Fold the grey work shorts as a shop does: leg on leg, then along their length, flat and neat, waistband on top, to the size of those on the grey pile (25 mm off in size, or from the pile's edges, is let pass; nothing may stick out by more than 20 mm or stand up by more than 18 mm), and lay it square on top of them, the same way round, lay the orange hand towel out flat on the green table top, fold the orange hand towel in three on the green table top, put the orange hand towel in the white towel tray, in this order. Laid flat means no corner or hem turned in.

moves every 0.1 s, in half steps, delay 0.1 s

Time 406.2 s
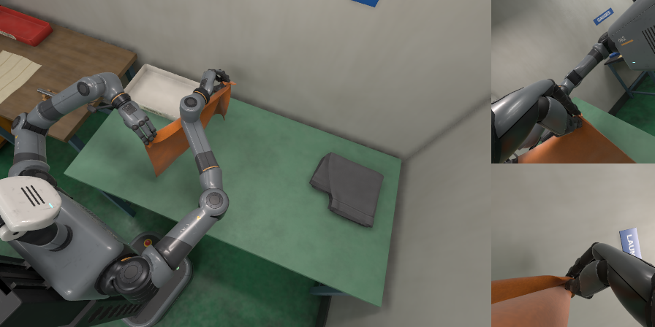C564 R491711440569555547486446583000t517536624i524552625m506553625r487547621e488711312 L425713370535587466437548561001t518466624i524448625m506450624r487452621e319721381

R497500501500504500500 L480496502498504499500
R499500502500506500500 L481496501498504499500
R499498502 L483496502498504499500
R499498502499504497500 L486496501
L491498499
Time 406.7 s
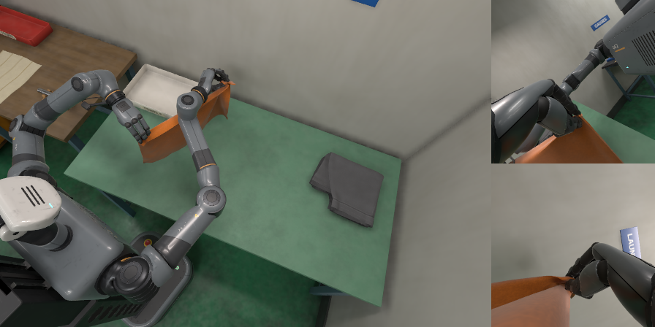C564 R491711440571555544490446584000t517536624i524552625m506553625r487547621e486710314 L420712371535587464440550562001t518466624i524448625m506450624r487452621e317722380

hold
hold
L499500497
hold
hold
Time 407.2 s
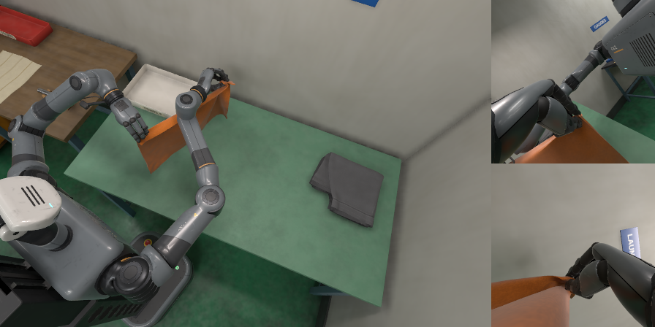C564 R491711440572554543490446584000t517536624i524552625m506553625r487547621e485710314 L420711371535587464440550562001t518466624i524448625m506450624r487452621e317722380

hold
hold
hold
hold
hold
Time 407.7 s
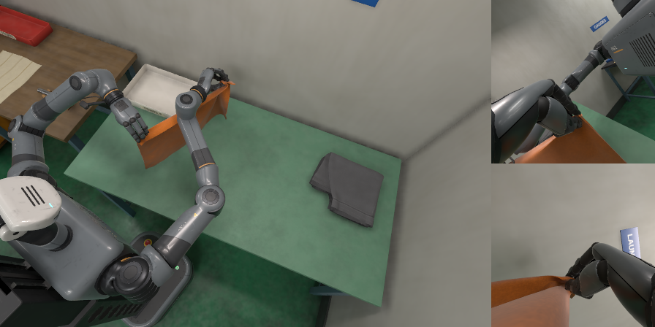C564 R491711440572554543490446584000t517536624i524552625m506553625r487547621e485710314 L420711371535587464440550562001t518466624i524448625m506450624r487452621e317722380

hold
hold
hold
hold
hold
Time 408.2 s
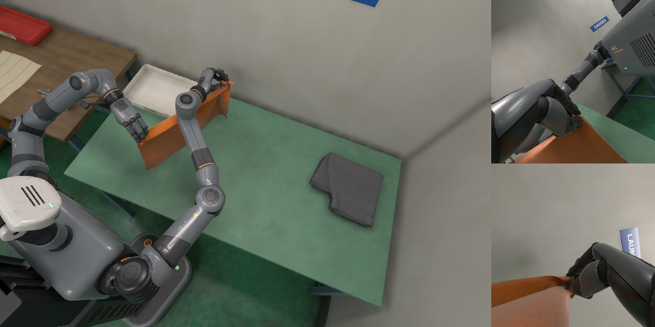C564 R491711440572554543490446584000t517536624i524552625m506553625r487547621e485710314 L420711371535587464440550562001t518466624i524448625m506450624r487452621e317722380

hold
hold
hold
hold
hold
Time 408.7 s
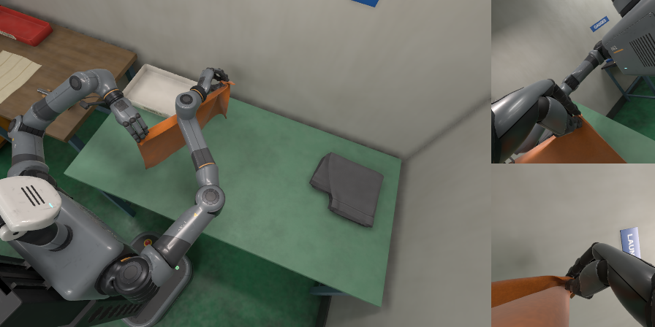C564 R491711440572554543490446584000t517536624i524552625m506553625r487547621e485710314 L420711371535587464440550562001t518466624i524448625m506450624r487452621e317722380

hold
hold
hold
hold
hold
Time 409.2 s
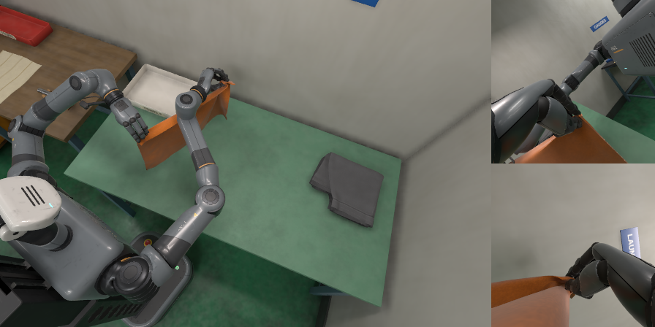C564 R491711440572554543490446584000t517536624i524552625m506553625r487547621e485710314 L420711371535587464440550562001t518466624i524448625m506450624r487452621e317722380

hold
hold
hold
hold
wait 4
R497502505 L496502502e492492498
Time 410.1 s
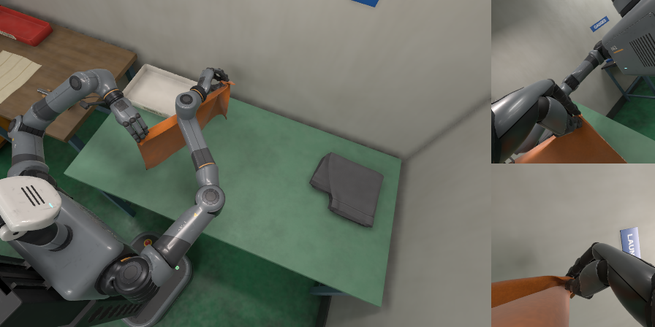C564 R490711440572554543490446584000t517536624i524552625m506553625r487547621e485710314 L420711371535587464440550562001t518466624i524448625m506450624r487452621e317722380

R492504509 L492506507e495494497
R488506512 L488508512
R487506514498498499500 L488508512
R489508515m500490495 L488510512501500503500
R490508513499498497500 L488510512
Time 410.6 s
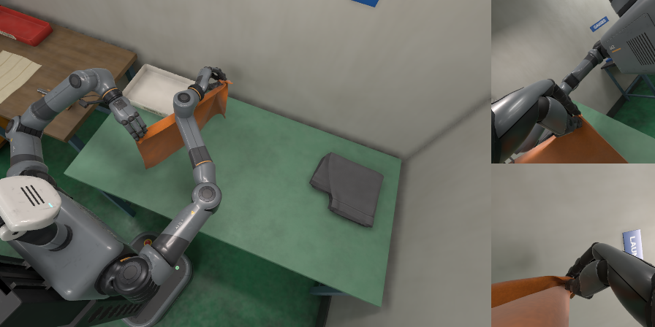C564 R487713443572554543489447584000t517536624i524552625m506553625r487547621e482710316 L417714374534587464439549562001t518466624i524448625m506450624r487452621e315722379

R491510511 L490512513502500501500
R489512510501498498500 L490514513502500501500
R493514508498498499500 L491518511503498502500
R497520505 L492522509
R503526499498500499500 L497524505501500503500
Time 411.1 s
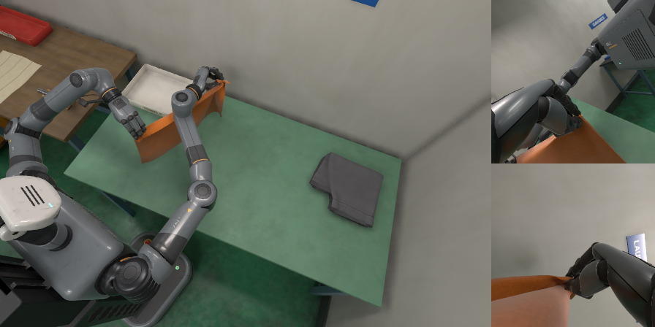C564 R485717445572554543488448585001t517536624i524552625m506553625r487547621e479711318 L415719378534588466438548562001t518466624i524448625m506450624r487452621e313723377

R506532497498502499500 L499528502501500503500
R512534495500504500500 L505534499
R513534494499506502500 L506538497e494508494
R517534491496508502500 L510540494
R520530489495508501500e504504498 L513538494
